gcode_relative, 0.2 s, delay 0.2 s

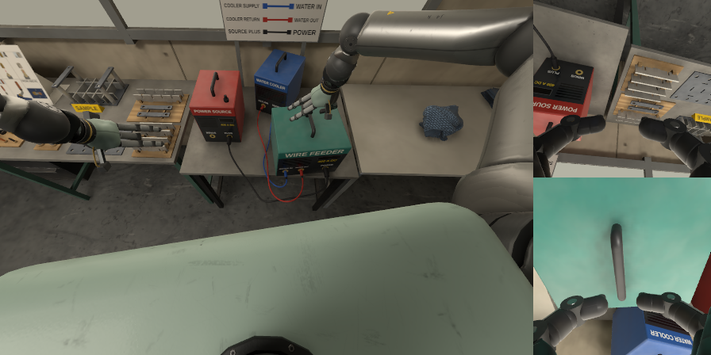R 624 -283 324, 25 -2 -97, 5 100 0, 26, tips 0 -22 129, 23 100 131, 0 21 130, -23 103 129. L 533 372 389, 49 0 -87, 0 100 0, 30, tips 0 25 129, 23 -103 129, 0 -23 130, -23 -102 129. Base. Camera 118 -8 844, 44 -7 -90, -15 -99 0

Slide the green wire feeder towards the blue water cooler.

T2 G91 G1 X0.0 Y0.0 Z0.0 A0.0 B0.0 C0.0 S29.8
